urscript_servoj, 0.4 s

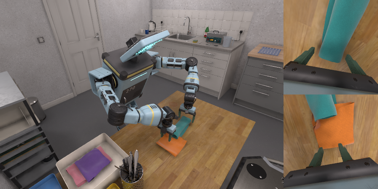R joints 114 26 -106 94 88 -74 -26, 505 -107 837, -1 0 -100, 100 8 -1, 49. L joints 119 36 -121 101 87 -61 -15, 484 195 793, -1 0 -100, -99 -17 1, 102. Torso joints 416. Base. Camera 917 -710 1651, -61 58 -54, 71 70 -4
servoj([1.9929, 0.4496, -1.8464, 1.6428, 1.5323, -1.2923, -0.4477]) # right
rq_move(141) # right
servoj([2.0738, 0.6285, -2.1044, 1.7644, 1.5243, -1.0701, -0.2676]) # left
rq_move(19) # left
set_torso([0.416])
set_base([0.000, 0.000, 0.0000])

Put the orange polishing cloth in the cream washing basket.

servoj([1.9937, 0.4497, -1.8461, 1.6436, 1.5323, -1.2929, -0.4470]) # right
servoj([2.1044, 0.6226, -2.1142, 1.7760, 1.5480, -1.0736, -0.2635]) # left
